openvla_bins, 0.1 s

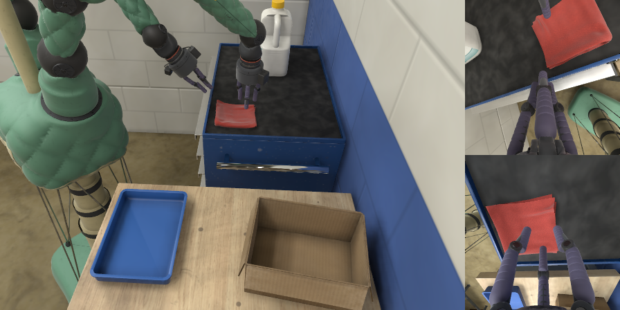R 49 -185 1175, -3 65 76, 92 -28 28, 44. L -90 -239 1220, 61 53 59, 1 73 -68, 17. Camera 1677, 0 -74 -67

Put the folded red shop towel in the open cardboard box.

123 133 123 130 105 123 110 123 123 128 128 128 128 41
